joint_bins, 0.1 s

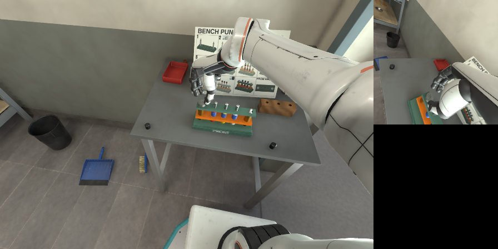R joints -17 -12 116 5 49 -43, 511 206 159, 1 -1 -100, 79 61 0, 36, tips 21 38 177, 34 95 178, 9 95 178, -14 57 94, -30 55 84. Torso joints 376. Base. Camera 15 171 597, 62 12 -78, 19 -98 0

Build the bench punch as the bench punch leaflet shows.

133 132 125 138 138 100 67 128 128 128 128 128 128 128 128 128 128 128 128 128 128 128 128 128 128 128
